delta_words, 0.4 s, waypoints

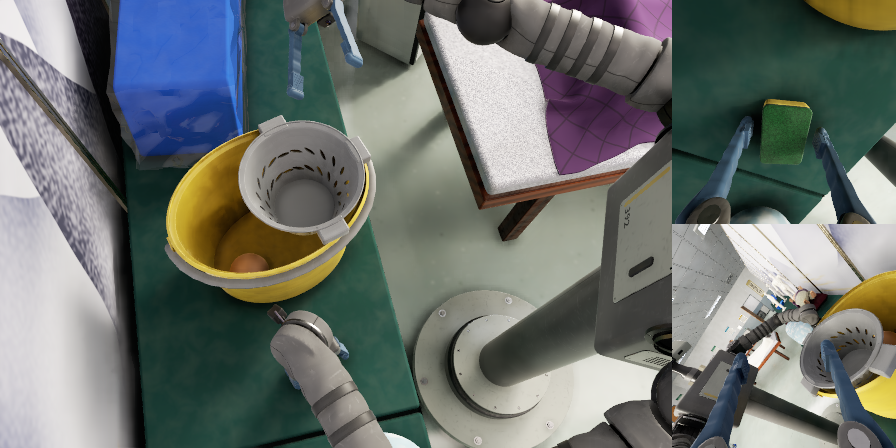R -9 711 568, 13 15 -98, -75 66 0, 112. L -15 1102 163, 10 100 0, 85 -8 52, 94. Camera 1127, 2 92 39, 100 -2 0

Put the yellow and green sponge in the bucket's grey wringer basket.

R right 0 L down 2 tipaway 0 close 40
